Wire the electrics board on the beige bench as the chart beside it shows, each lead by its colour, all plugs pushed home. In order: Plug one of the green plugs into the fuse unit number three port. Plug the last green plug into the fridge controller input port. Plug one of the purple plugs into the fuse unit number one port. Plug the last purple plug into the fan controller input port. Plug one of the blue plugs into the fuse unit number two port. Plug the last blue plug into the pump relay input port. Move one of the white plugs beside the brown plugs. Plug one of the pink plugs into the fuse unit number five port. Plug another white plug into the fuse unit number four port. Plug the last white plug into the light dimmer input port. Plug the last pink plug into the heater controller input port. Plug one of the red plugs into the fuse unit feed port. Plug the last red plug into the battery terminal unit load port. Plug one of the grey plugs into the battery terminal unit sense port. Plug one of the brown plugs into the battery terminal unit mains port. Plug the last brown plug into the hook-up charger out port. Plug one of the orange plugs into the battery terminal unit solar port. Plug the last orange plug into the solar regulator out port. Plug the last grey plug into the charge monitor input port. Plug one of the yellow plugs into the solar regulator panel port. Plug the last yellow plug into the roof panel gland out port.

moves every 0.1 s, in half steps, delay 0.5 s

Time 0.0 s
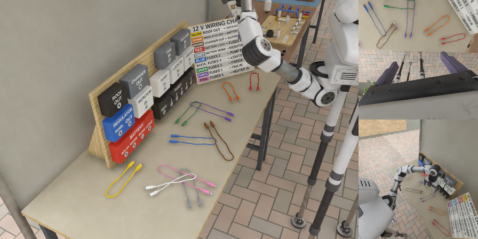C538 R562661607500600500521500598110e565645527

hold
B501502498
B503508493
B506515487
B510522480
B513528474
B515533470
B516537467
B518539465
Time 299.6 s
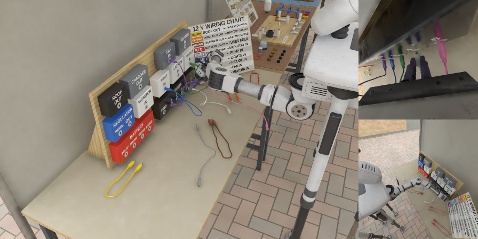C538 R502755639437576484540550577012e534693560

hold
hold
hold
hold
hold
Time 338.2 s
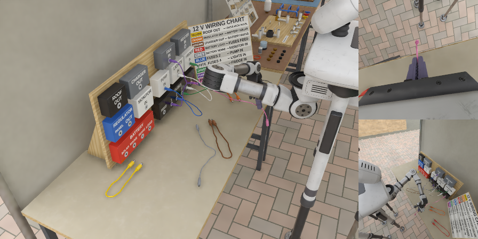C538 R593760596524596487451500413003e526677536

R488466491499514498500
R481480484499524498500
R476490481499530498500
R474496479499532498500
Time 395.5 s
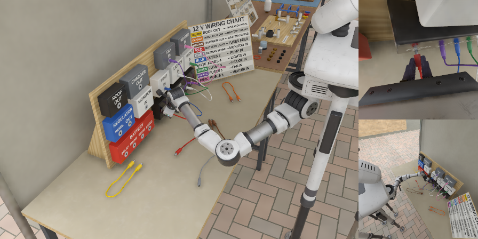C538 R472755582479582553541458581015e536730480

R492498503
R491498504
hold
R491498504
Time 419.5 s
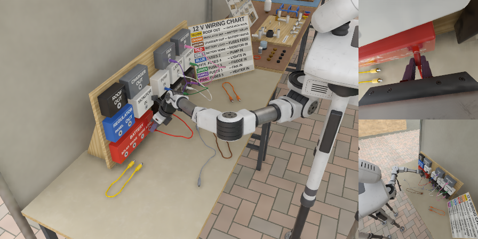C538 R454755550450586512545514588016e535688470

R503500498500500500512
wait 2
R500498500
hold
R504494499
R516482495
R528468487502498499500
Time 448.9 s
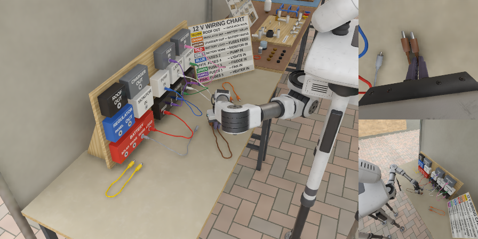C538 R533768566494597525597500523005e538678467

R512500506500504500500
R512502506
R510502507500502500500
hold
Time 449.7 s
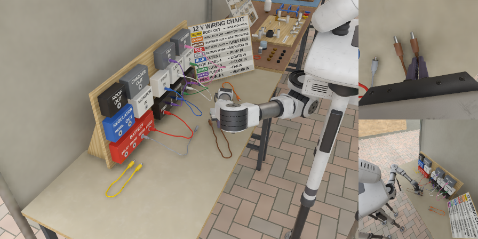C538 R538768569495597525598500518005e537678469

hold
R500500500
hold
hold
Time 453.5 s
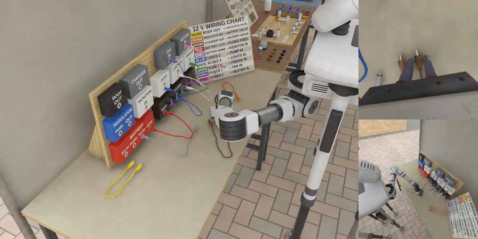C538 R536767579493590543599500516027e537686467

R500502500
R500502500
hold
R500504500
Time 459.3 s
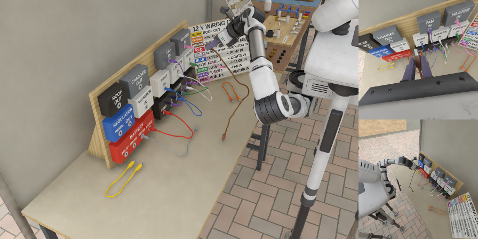C538 R520649553433563539550500586016e563656452

R475442464506488511500
R470456453502490509500
R462472443501490504500
R460486437501490502500e505518484
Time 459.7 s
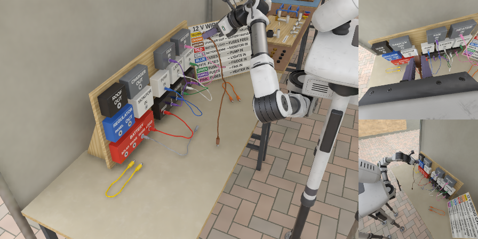C538 R516635548425555537544500590016e562655453

R459494438501490502500
R457496440500490503500
R457496440500490503500
R460494440501490502500
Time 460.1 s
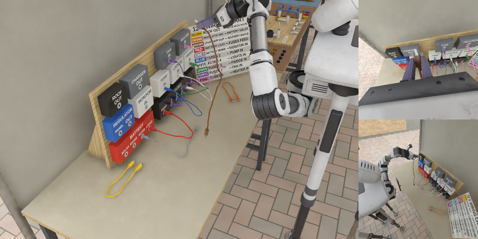C538 R510622540418548533537500593016e562654454

R460494440500490500500
R460492440498490501500
R459492438500490503500
R460494437501490502500
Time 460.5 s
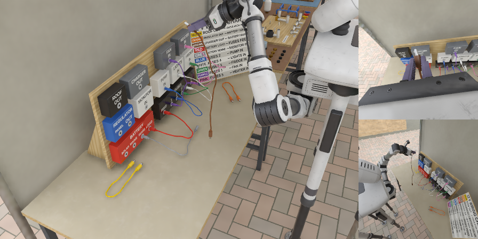C538 R501620527416547527530500595016e563658450

R460496437501490502500e500512493
R459496438501490502500
R459496438498492501500
R460496437498490501500
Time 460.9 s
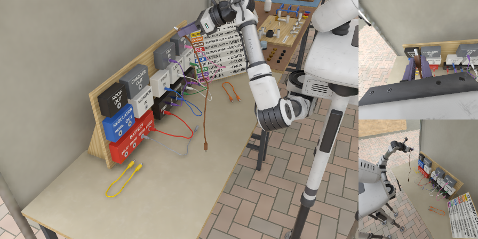C538 R492619514414546521523500597016e565660448

R462496436500490500500
R462500436500490500500
R462504436500490500500
R464504435499490498500e496506501
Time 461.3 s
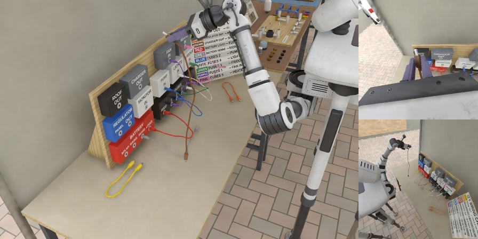C538 R483618501412545515516499599016e566663446

R464504432500490497500
R462506433502488499500
R462506433500488500500
R463504438499490498500
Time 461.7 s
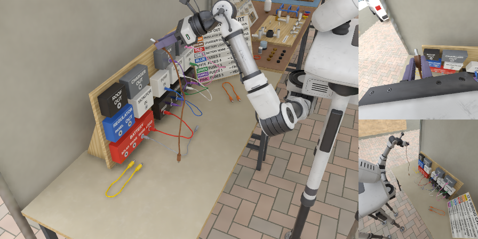C538 R474617487411545509510500600016e567663445

R464504439499490498500
R464506439499490498500
R465520446500492497500
R468536454501494494500e485516504
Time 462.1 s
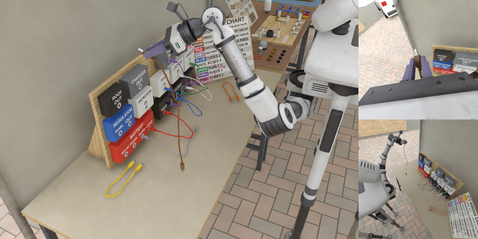C538 R465619471411546501501499600016e566663446

R471552464501496494500
R474558475500498493500
R477550482500500493500
R483536488
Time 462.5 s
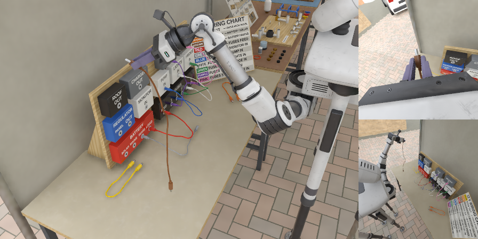C538 R458620459412547495495500600016e565662447

R491520494500500497500
hold
hold
hold
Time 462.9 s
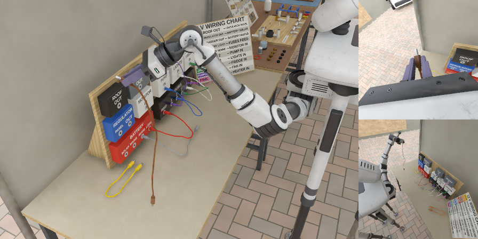C538 R451630451414551493492500600016e562666447

hold
hold
hold
hold
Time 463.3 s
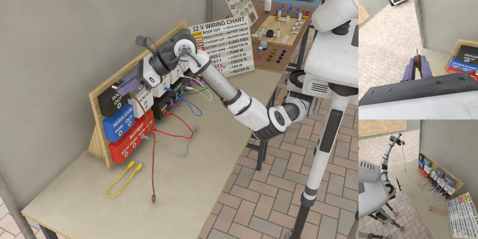C538 R449635450416553493492500600016e561668447

hold
hold
hold
hold
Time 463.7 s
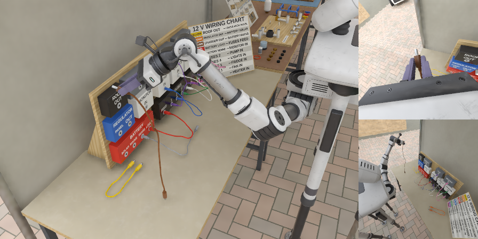C538 R449635450416553493492500600016e561668447

hold
hold
hold
hold
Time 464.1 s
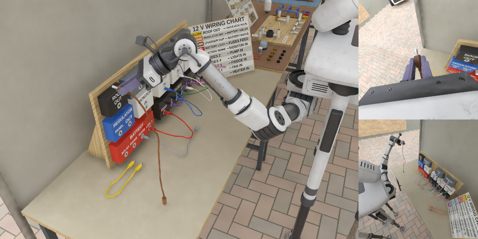C538 R449635450416553493492500600016e561668447

hold
hold
hold
hold
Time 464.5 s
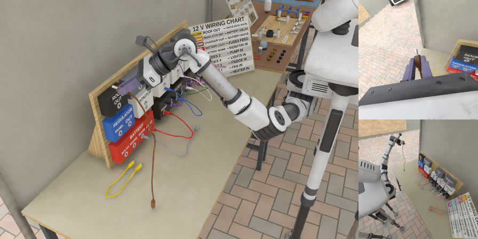C538 R449635450416553493492500600016e561668447

hold
hold
hold
hold
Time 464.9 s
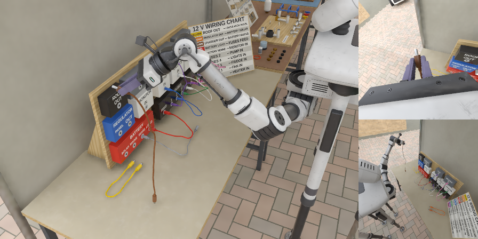C538 R449635450416553493492500600016e561668447

hold
hold
hold
hold
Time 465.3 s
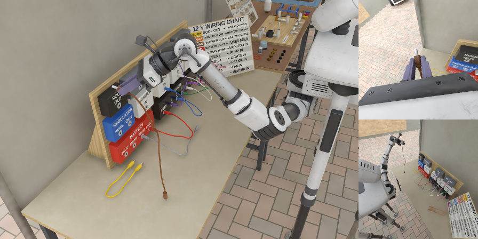C538 R449635450416553493492500600016e561668447

hold
hold
hold
hold
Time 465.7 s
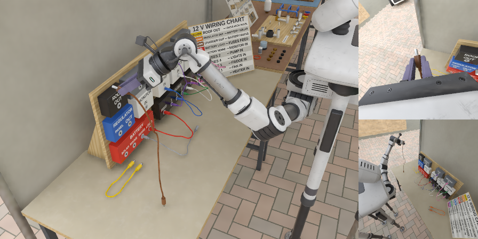C538 R449635450416553493492500600016e561668447

hold
hold
hold
hold
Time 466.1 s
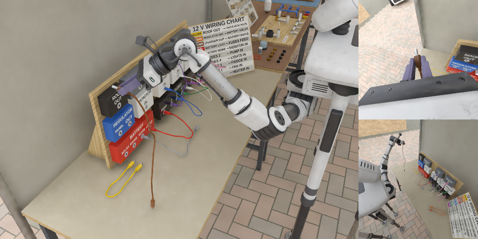C538 R449635450416553493492500600016e561668447

hold
R505512506500502497500
R511524514501502494500
R515540524502504493500
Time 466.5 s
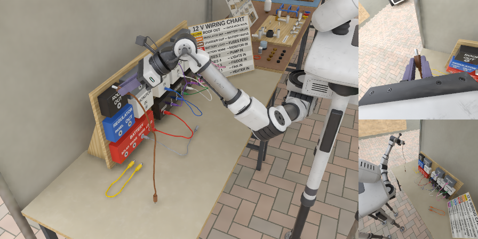C538 R449635450416553493492500600016e561668447

R520552533501506492500e506534488
R521558534500508490500
R521556534502506489500
R522554536502506489500
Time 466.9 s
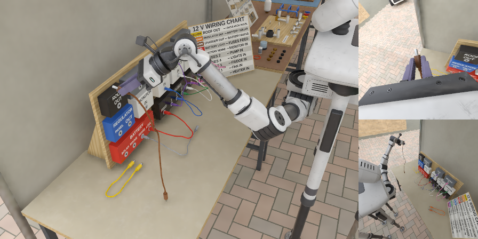C538 R449637451416555494492500600016e562669446

R525556536500506487500
R525558536499508488500
R522558536499508488500
R521560534499508488500
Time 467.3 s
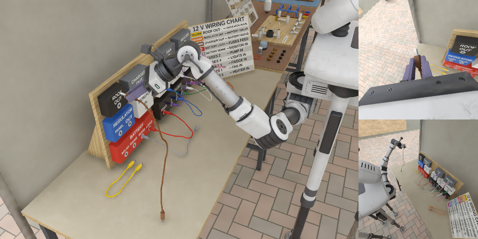C538 R453646456419559497496500600016e563675444

R520558533499508488500e501530494
R518558531497508490500
R517558530496508488500
R519560528496508488500
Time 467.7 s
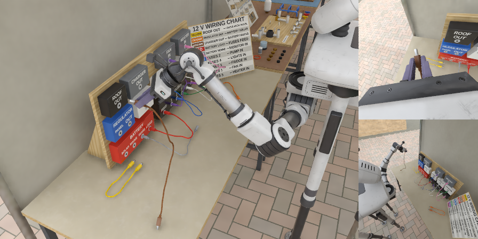C538 R458658464424565500500500600016e565681441

R520560530496508488500
R522560529494508489500
R522560529494506489500
R522558529494506489500e499528498
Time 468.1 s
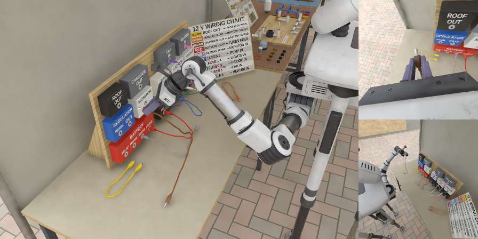C538 R463671471430571503506502600016e566688439

R520556530494508489500
R518556531494508489500
R514560529494508489500
R505558526494508492500
